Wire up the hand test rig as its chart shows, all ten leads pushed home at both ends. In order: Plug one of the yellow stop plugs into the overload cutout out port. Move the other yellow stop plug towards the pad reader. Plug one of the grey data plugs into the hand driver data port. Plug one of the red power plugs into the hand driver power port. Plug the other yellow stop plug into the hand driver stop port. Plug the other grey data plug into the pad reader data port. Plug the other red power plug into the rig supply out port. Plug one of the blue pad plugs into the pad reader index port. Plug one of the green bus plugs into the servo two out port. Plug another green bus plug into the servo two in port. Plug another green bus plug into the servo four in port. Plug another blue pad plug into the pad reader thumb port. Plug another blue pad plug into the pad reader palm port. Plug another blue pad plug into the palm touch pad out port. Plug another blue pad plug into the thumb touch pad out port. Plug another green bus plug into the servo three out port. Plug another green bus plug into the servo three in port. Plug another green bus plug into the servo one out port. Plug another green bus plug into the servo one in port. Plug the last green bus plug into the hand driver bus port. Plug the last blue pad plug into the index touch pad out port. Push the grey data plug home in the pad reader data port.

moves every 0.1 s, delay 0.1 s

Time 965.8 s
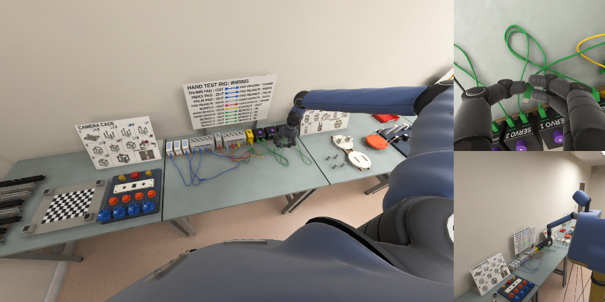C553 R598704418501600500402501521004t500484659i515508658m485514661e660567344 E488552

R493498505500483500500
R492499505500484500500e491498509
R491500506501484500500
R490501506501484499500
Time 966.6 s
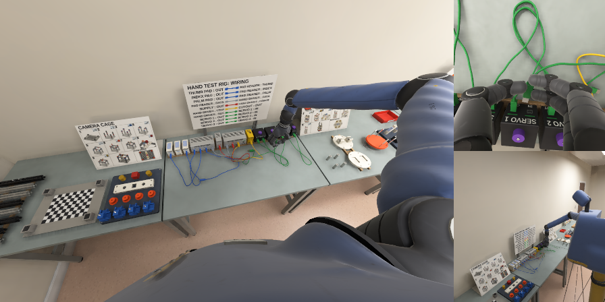C553 R590707424501600500404502471004t500484659i515508658m485514661e651566352 E488552

R491507509501492499500
R493507511
R496505511e486504510
R496503510500500500500
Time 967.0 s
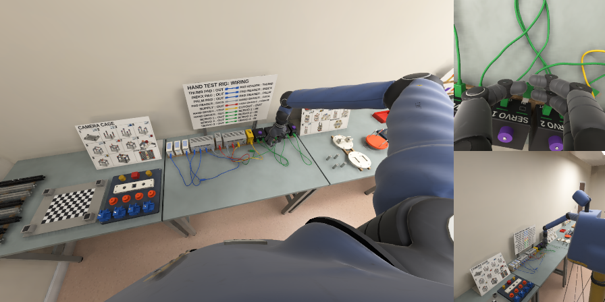C553 R587711429502600501407503462004t500484659i515508658m485514661e646568356 E488552

R497500508
R498499505
hold
hold
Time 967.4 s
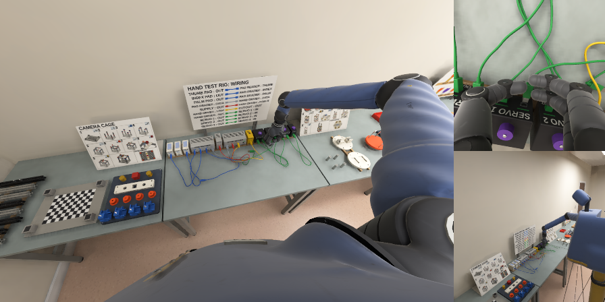C553 R586713432502600501407502462004t500484659i515508658m485514661e642570359 E488552

hold
hold
hold
R500498500498498501500
R500497500496497502500
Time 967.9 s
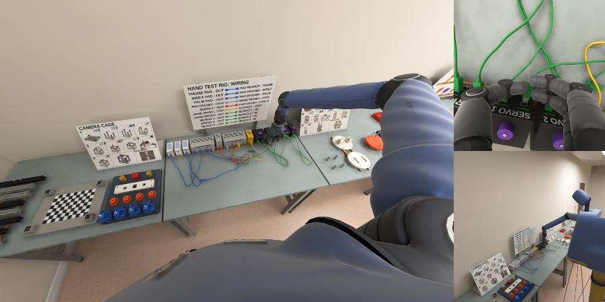C553 R586713432502600501407503462004t500484659i515508658m485514661e642570359 E488552

R500497501496497502500
R501497502496498502500
R501497501497499501500
hold
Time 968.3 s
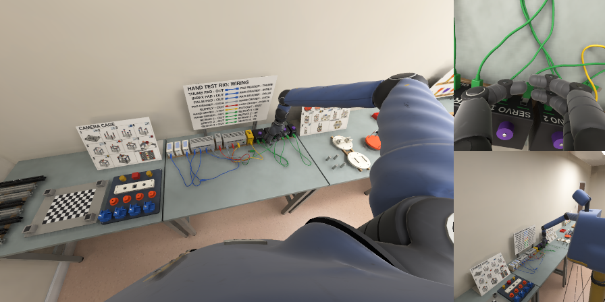C553 R586713433499600495409497459004t500484659i515508658m485514661e640570360 E488552

hold
hold
hold
R499499499501500500500
R499499498503500500500
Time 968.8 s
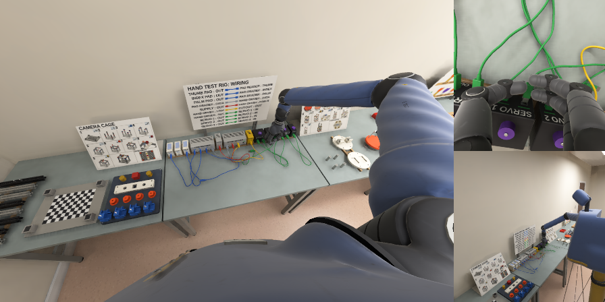C553 R586712433499600494409497458004t500484659i515508658m485514661e640570361 E488552

R499499498504500500500
R499499499503500501500
hold
R499498499501500500500t500505497m500491495
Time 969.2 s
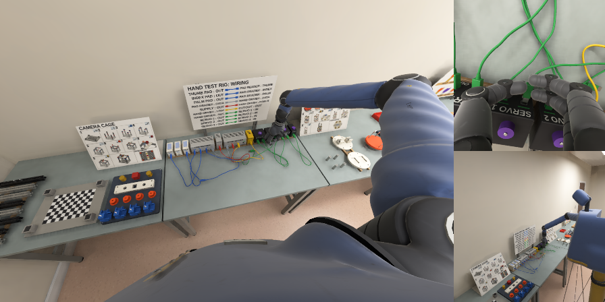C553 R586713434498600498409498458004t500484659i515508658m485514661e642570359 E488552

R499498499
hold
hold
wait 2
R499498500
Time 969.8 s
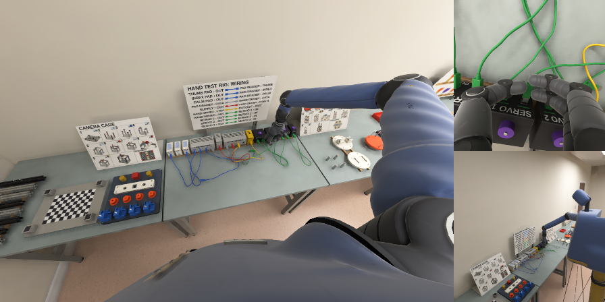C553 R586713434498600499409498458004t500484659i515508658m485514661e642570359 E488552

hold
hold
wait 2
R500498499t500508496i500498499m500490494
R500498500m500489494
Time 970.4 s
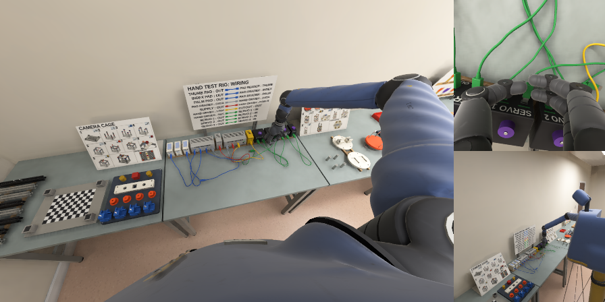C553 R586713434498600499409498458004t500484659i515507658m485514661e642570359 E488552

Rt500509495i500497498m500488493
R499498500t500509495m500487493
R499499501
R499499501
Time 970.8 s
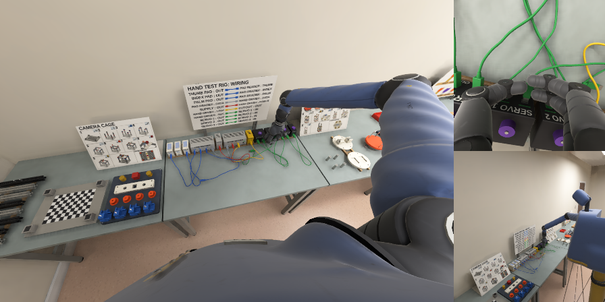C553 R586713434498600499409498458002t500485659i515505656m485514662e642570359 E488552

hold
R499498500
R499498501
hold
